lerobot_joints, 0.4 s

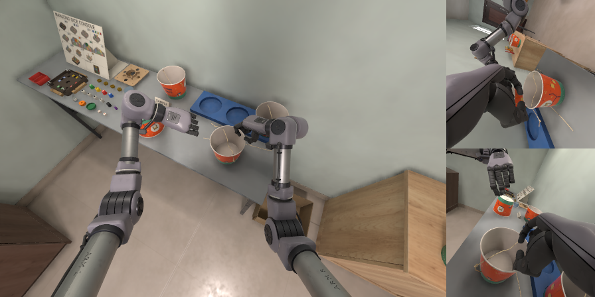R joints 30 -8 94 35 -90 -30, 594 -78 999, 1 32 -95, 67 70 24, 5, tips 15 32 108, 22 61 109, 5 43 74, -11 40 66, -27 38 59. L joints 44 10 59 -118 100 58, 612 123 1035, 41 -36 -84, 48 86 -13, 5, tips 16 -32 109, 22 -60 110, 5 -44 74, -11 -40 66, -27 -38 60. Torso joints 502. Base. Head 0 62. Camera 224 0 1596, 47 0 -88, 0 -100 0
{"right_j1.pos": 29.8, "right_j2.pos": -7.7, "right_j3.pos": 94.0, "right_j4.pos": 34.6, "right_j5.pos": -90.0, "right_j6.pos": -30.4, "right_grip.pos": 5, "right_thumb_x.pos": 15.2, "right_thumb_y.pos": 31.8, "right_thumb_z.pos": 108.1, "right_index_x.pos": 22.1, "right_index_y.pos": 60.6, "right_index_z.pos": 109.5, "right_middle_x.pos": 5.0, "right_middle_y.pos": 43.3, "right_middle_z.pos": 74.1, "right_ring_x.pos": -11.3, "right_ring_y.pos": 40.4, "right_ring_z.pos": 66.2, "right_little_x.pos": -27.1, "right_little_y.pos": 37.9, "right_little_z.pos": 59.4, "left_j1.pos": 43.9, "left_j2.pos": 10.0, "left_j3.pos": 58.9, "left_j4.pos": -117.5, "left_j5.pos": 99.8, "left_j6.pos": 58.2, "left_grip.pos": 5, "left_thumb_x.pos": 15.7, "left_thumb_y.pos": -32.3, "left_thumb_z.pos": 108.7, "left_index_x.pos": 22.1, "left_index_y.pos": -60.4, "left_index_z.pos": 109.7, "left_middle_x.pos": 5.0, "left_middle_y.pos": -43.6, "left_middle_z.pos": 74.4, "left_ring_x.pos": -11.3, "left_ring_y.pos": -40.1, "left_ring_z.pos": 65.9, "left_little_x.pos": -27.0, "left_little_y.pos": -37.5, "left_little_z.pos": 59.5, "t1.pos": 502.0, "forward.pos": 0.0, "left.pos": 0.0, "turn_left.pos": 0.0, "pan.pos": 0.1, "tilt.pos": 62.1}

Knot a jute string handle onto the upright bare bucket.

{"right_j1.pos": 41.2, "right_j2.pos": -9.0, "right_j3.pos": 66.1, "right_j4.pos": 40.0, "right_j5.pos": -86.8, "right_j6.pos": -58.0, "right_grip.pos": 6, "right_thumb_x.pos": 15.2, "right_thumb_y.pos": 32.1, "right_thumb_z.pos": 108.3, "right_index_x.pos": 22.0, "right_index_y.pos": 60.8, "right_index_z.pos": 109.3, "right_middle_x.pos": 5.0, "right_middle_y.pos": 43.5, "right_middle_z.pos": 73.6, "right_ring_x.pos": -11.5, "right_ring_y.pos": 40.4, "right_ring_z.pos": 65.6, "right_little_x.pos": -26.7, "right_little_y.pos": 38.0, "right_little_z.pos": 58.8, "left_j1.pos": 43.9, "left_j2.pos": 10.0, "left_j3.pos": 58.8, "left_j4.pos": -117.5, "left_j5.pos": 99.8, "left_j6.pos": 58.2, "left_grip.pos": 5, "left_thumb_x.pos": 15.4, "left_thumb_y.pos": -31.6, "left_thumb_z.pos": 107.9, "left_index_x.pos": 22.3, "left_index_y.pos": -60.6, "left_index_z.pos": 110.0, "left_middle_x.pos": 5.0, "left_middle_y.pos": -43.6, "left_middle_z.pos": 74.5, "left_ring_x.pos": -11.3, "left_ring_y.pos": -40.1, "left_ring_z.pos": 66.0, "left_little_x.pos": -27.6, "left_little_y.pos": -37.4, "left_little_z.pos": 59.6, "t1.pos": 502.0, "forward.pos": 0.0, "left.pos": 0.0, "turn_left.pos": 0.0, "pan.pos": 0.1, "tilt.pos": 62.1}
